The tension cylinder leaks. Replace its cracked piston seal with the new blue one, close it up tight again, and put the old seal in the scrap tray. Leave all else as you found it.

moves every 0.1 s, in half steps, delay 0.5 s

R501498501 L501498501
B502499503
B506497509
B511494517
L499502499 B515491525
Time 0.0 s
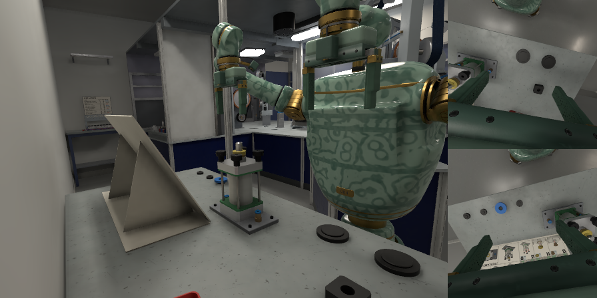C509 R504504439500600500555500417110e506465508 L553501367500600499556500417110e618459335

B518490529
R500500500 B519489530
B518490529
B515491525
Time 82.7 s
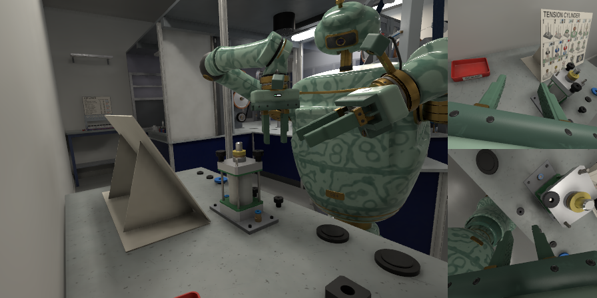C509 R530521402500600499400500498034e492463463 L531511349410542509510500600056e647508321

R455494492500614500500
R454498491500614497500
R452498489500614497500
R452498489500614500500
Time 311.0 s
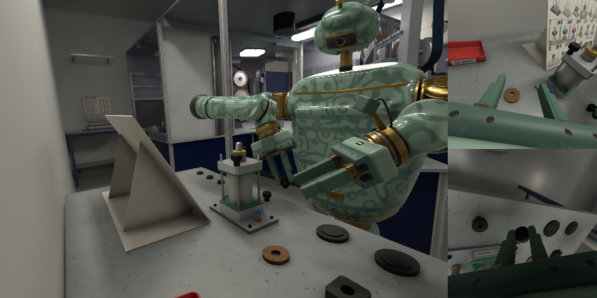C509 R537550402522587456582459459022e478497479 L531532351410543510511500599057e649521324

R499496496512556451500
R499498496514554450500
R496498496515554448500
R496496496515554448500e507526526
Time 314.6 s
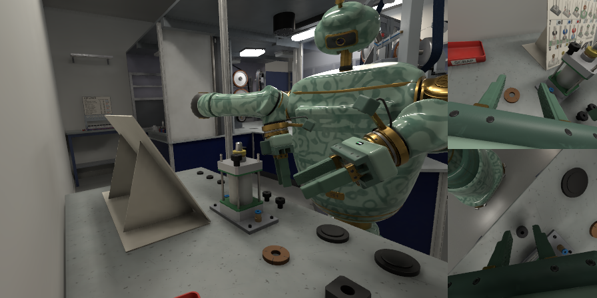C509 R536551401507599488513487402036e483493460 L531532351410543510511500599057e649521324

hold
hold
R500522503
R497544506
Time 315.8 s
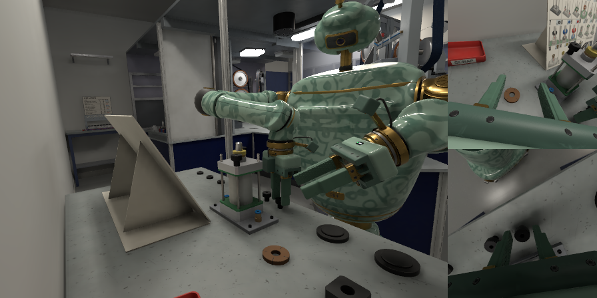C509 R533563401498600500532500405036e487493453 L531533351410543510511500599057e649521324

hold
hold
hold
hold
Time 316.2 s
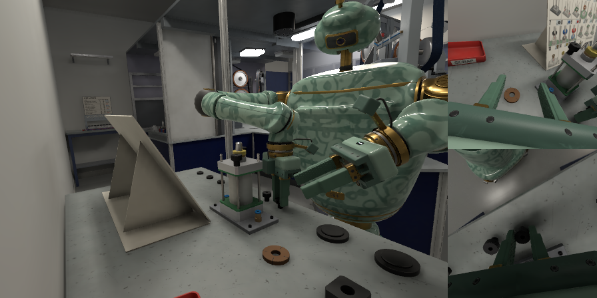C509 R533563401499600499532499405024e486494453 L531532351410543510511500599057e649521324

hold
R500500500
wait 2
R500484500
R500462500
R500432500
R501412501501498501500
R500404500501488501500
R499400499500478500500
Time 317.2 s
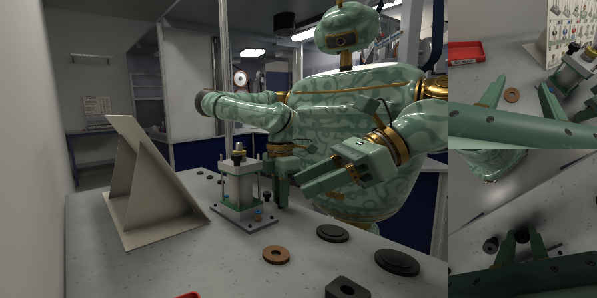C509 R533563401499600499532500405024e486494453 L531532351410543510511500599057e649521324

R497400500501466499500
R494400497503458500500
R485406489501452501500
R473414479501446501500
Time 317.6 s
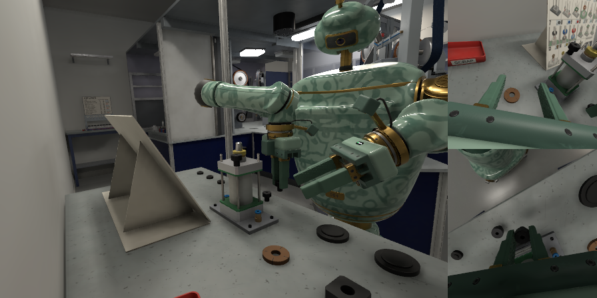C509 R533548400498600499534499406024e487486454 L531532351410543510511500599057e649521324

R453436467500444500500
R440462458500450500500
R444484462499462501500
R460494471500476503500
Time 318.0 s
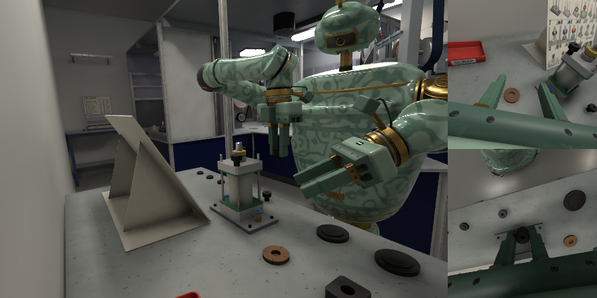C509 R531525399499600499560500420024e490470458 L531532351410543510511500599057e649521324

R479498486500488503500
hold
R499500501
hold
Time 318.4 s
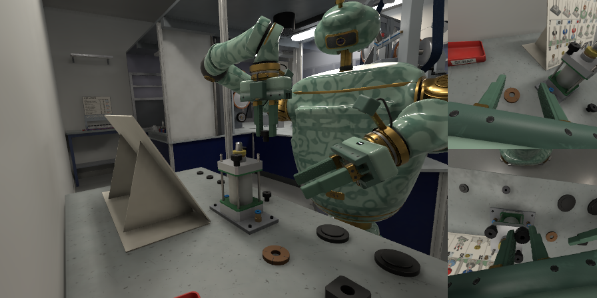C509 R520516392500600499584500446024e493464458 L530533350410543510511500599057e649521324

R500502500
R501514501
R501530501
R501536501499500499500
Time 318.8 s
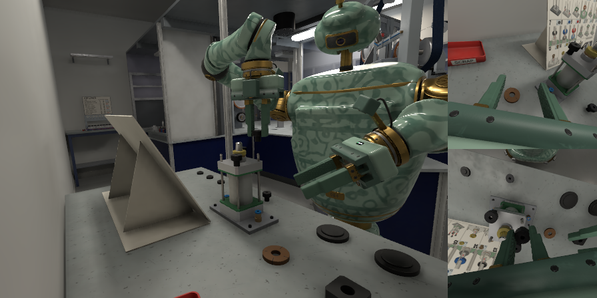C509 R518516390498600499587501450024e494464457 L531532351410543510511500599057e649521324

R501534501
R501526501
R501522501
R500518500
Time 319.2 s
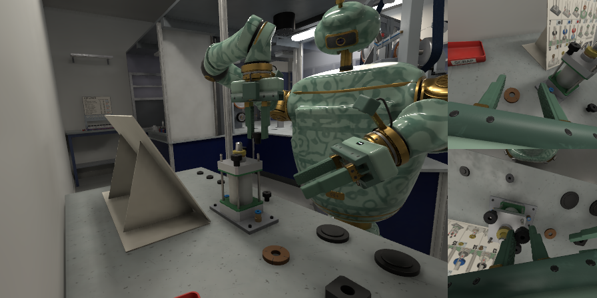C509 R518519390498600500587501450024e493466457 L531532351410543510511500599057e649521324

R500514500
R501508501
hold
hold
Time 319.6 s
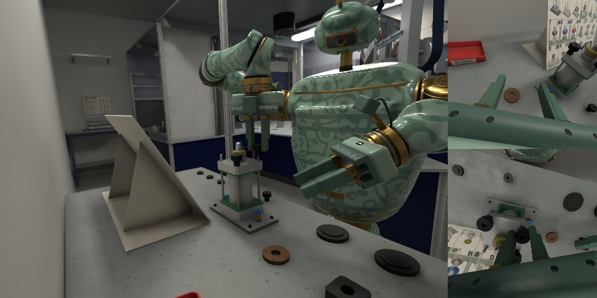C509 R518525390499600499587500450024e491469457 L531532351410543510511500599057e649521324

R500504500500546500500
R500504500500594500500
R500504500499618499500e492520497
R500504500499620499500
R500504500499622499500
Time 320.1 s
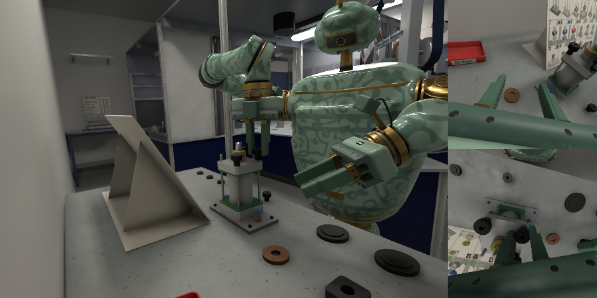C509 R518527390499600499587500450024e491470457 L531532351410543510511500599057e649521324

R500504500499622499500
R500504500499620499500
R500504500499620499500
R500504500499622499500
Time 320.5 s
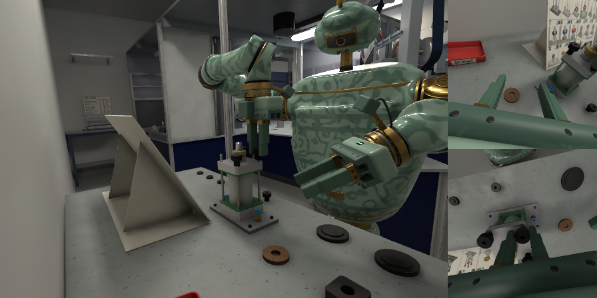C509 R518527390499600499550500413024e490472456 L531532351410543510511500599057e649521324

R500504500499620499500e492526500
R500504500499622499500
R500504500499622499500
R500504500499622499500
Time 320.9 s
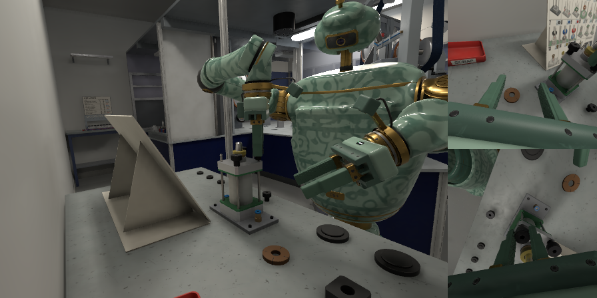C509 R518527390499600500456499410024e489475456 L531532351410543510511500599057e649521324

R500504500499622499500
R500504500499622499500
R500504500499622499500e495532494
R500504500499620499500
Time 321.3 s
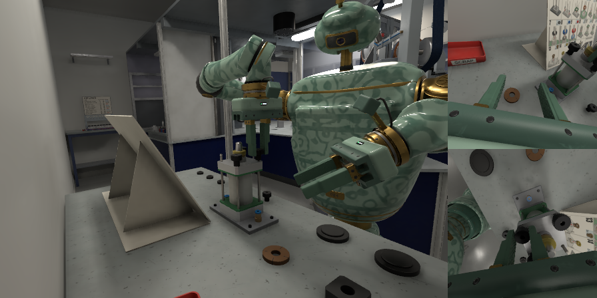C509 R518527390499600499407499464024e488478455 L531532351410543510511500599057e649521324

R500504500497620497500
R500504500497620497500
R500504500500620497500
R500504500500620497500
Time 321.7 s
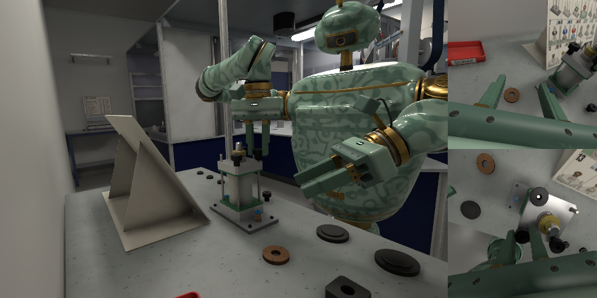C509 R517527390498600499412499548023e488482454 L531532351410543510511500599057e649521324

R500504500499620499500
R500504500499620499500
R500504500499622499500
R500504500499622499500
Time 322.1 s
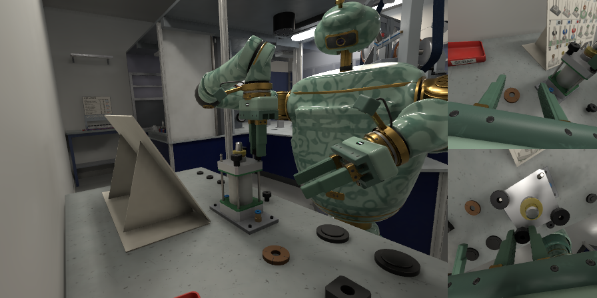C509 R517527390498600499490501599023e487488453 L531532351410543510511500599057e649521324

R500504500499614499500
R500504500499574499500
R500504500499528499510
R500504500500506500508
